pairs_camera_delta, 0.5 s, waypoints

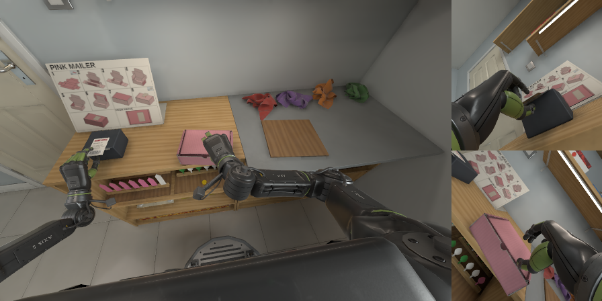R -46 -5 549, -7 2 100, -48 -88 -2, 46, tips 15 16 124, 23 77 125, 6 78 126, -10 40 66, -21 39 60. L -508 14 577, -15 -66 73, 2 74 67, 15, tips 15 -26 124, 15 -67 125, 6 -44 74, -10 -40 66, -22 -39 59. Base. Head -8 52. Camera 542, 0 -62 -79

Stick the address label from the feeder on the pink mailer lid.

R: position x=+0 y=+7 z=+45 rotation rx=+0.2 ry=+0.1 rz=-0.1 thumb thumb_x=+0 thumb_y=+0 thumb_z=+0 index index_x=+0 index_y=+1 index_z=+0 middle middle_x=+0 middle_y=+0 middle_z=+0 ring ring_x=+0 ring_y=+0 ring_z=-1 little little_x=+0 little_y=+0 little_z=+0 | L: position x=+0 y=+0 z=+0 rotation rx=-0.1 ry=+0.0 rz=+0.0 grip=-12 thumb thumb_x=+0 thumb_y=-7 thumb_z=+0 index index_x=+1 index_y=+10 index_z=+0 middle middle_x=+0 middle_y=+0 middle_z=+1 ring ring_x=+0 ring_y=+0 ring_z=+1 little little_x=+0 little_y=+0 little_z=+0 | base forward=+0 left=-1 turn_left=+0.0 | head pan=+0.1 tilt=-0.2
